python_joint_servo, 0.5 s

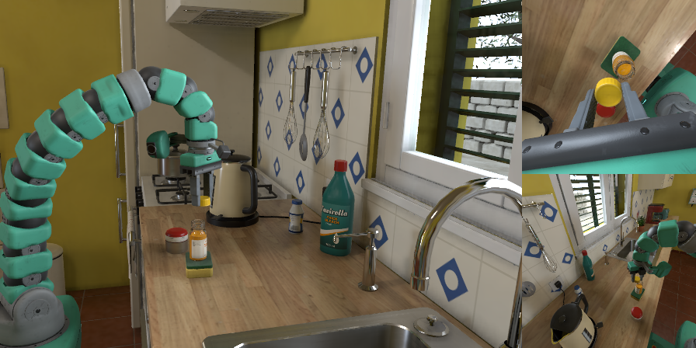R joints -27 2 17 14 -38 38 -127, 464 -64 180, 1 0 -100, -73 -69 -1, 38. Torso joints 132. Camera 291 -1172 496, 28 94 -22, 96 -28 3
arm.servo_j([-0.468, 0.027, 0.299, 0.242, -0.663, 0.657, -2.221])
arm.gripper.move(0.038)
torso.move(0.132)

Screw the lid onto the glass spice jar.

arm.servo_j([-0.433, 0.007, 0.316, 0.261, -0.708, 0.654, -2.294])
arm.gripper.move(0.000)
